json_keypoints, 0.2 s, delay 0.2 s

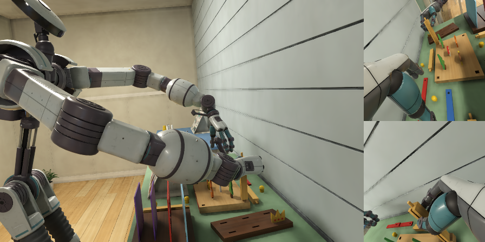R 819 -140 932, 2 93 -36, 100 -2 -1, 18, tips 22 36 153, 30 75 155, 6 76 154. L 797 256 934, 0 0 -100, -43 90 0, 119, tips 21 14 152, 30 -130 154, 6 -130 154. Base. Camera 555 -1224 1252, 4 99 -11, 100 -5 -9
{"right": {"points": [817.1, -252.3, 975.7, 799.9, -140.0, 932.7, 838.3, -140.8, 932.2], "thumb": [21.7, 36.4, 153.2], "index": [30.0, 74.7, 154.8], "middle": [5.5, 75.7, 154.0]}, "left": {"points": [797.6, 255.7, 1054.3, 767.7, 318.4, 934.3, 827.3, 192.8, 934.4], "thumb": [21.4, 13.6, 151.9], "index": [29.9, -129.6, 153.6], "middle": [5.8, -130.2, 154.5]}, "base": [0.0, 0.0, 0.000]}

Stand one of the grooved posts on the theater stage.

{"right": {"points": [815.4, -251.4, 965.9, 805.6, -139.3, 922.8, 829.1, -139.8, 922.5], "thumb": [23.7, 51.4, 149.3], "index": [29.0, 64.7, 151.8], "middle": [6.5, 71.7, 153.0]}, "left": {"points": [797.6, 255.7, 1054.3, 767.7, 318.4, 934.2, 827.3, 192.8, 934.3], "thumb": [21.4, 13.5, 151.9], "middle": [5.8, -130.1, 154.5]}, "base": [0.0, -0.1, 0.000]}
